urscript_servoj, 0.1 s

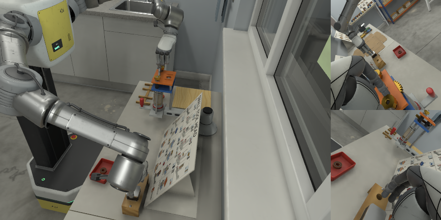R joints 67 69 -86 59 142 -73 -102, 620 -498 122, 0 0 -100, -2 100 0, 58, tips 13 14 134, 25 88 136, 7 88 135, -11 43 72. L joints 91 53 -82 106 119 -49 -35, 596 40 293, 1 0 -100, 11 99 0, 11, tips 15 -31 133, 17 -69 136, 7 -49 67, -11 -47 60. Torso joints 727. Base. Camera 779 -954 816, -12 78 -61, 98 19 5
servoj([1.1721, 1.1996, -1.4962, 1.0291, 2.4788, -1.2804, -1.7840]) # right
rq_move(112) # right
set_thumb([0.013, 0.014, 0.134]) # right
set_index([0.025, 0.088, 0.136]) # right
set_middle([0.007, 0.088, 0.135]) # right
set_ring([-0.011, 0.043, 0.072]) # right
servoj([1.5860, 0.9275, -1.4305, 1.8484, 2.0709, -0.8631, -0.6119]) # left
rq_move(227) # left
set_thumb([0.015, -0.031, 0.133]) # left
set_index([0.017, -0.069, 0.136]) # left
set_middle([0.007, -0.049, 0.067]) # left
set_ring([-0.011, -0.047, 0.060]) # left
set_torso([0.727])
set_base([0.000, 0.000, 0.0000])

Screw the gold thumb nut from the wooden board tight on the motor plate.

servoj([1.1705, 1.1988, -1.4953, 1.0256, 2.4798, -1.2825, -1.7866]) # right
rq_move(111) # right
set_thumb([0.012, 0.014, 0.134]) # right
set_index([0.025, 0.088, 0.135]) # right
set_ring([-0.011, 0.043, 0.071]) # right
servoj([1.5230, 0.7833, -1.2814, 1.6007, 2.2444, -1.2728, -1.1470]) # left
rq_move(255) # left
set_thumb([0.012, -0.045, 0.130]) # left
set_index([0.019, -0.053, 0.131]) # left
set_middle([0.007, -0.048, 0.068]) # left
set_base([0.000, 0.000, 0.0004])
